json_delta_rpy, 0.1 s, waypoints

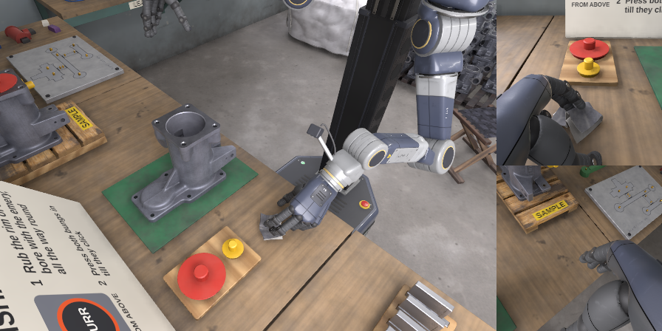R 498 -293 270, 11 33 -94, 47 -85 -24, 96, tips 15 -12 123, 21 106 124, 4 106 125, -13 107 122, -28 104 102. L 567 172 17, 30 -51 -80, -92 -37 -11, 57, tips 17 -10 124, 24 -82 125, 6 -82 125, -10 -40 66, -21 -39 60. Camera 891 413 602, -47 -49 -73, -72 69 0

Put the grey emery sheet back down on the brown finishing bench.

{"right": {"position": {"x": 0.0, "y": 0.2, "z": -0.3}}, "left": {"position": {"x": -0.4, "y": -1.0, "z": 20.6}, "rotation": {"roll": 0.2, "pitch": 0.1, "yaw": -0.1}, "grip": 0.62, "thumb": {"thumb_x": -5.0, "thumb_y": 1.9, "thumb_z": 0.1}, "index": {"index_x": 0.0, "index_y": 0.2, "index_z": -0.4}, "middle": {"middle_x": 0.0, "middle_y": -0.6, "middle_z": -0.6}, "ring": {"ring_x": -0.1, "ring_y": 0.0, "ring_z": 0.1}, "little": {"little_x": 0.2, "little_y": 0.0, "little_z": 0.0}}}
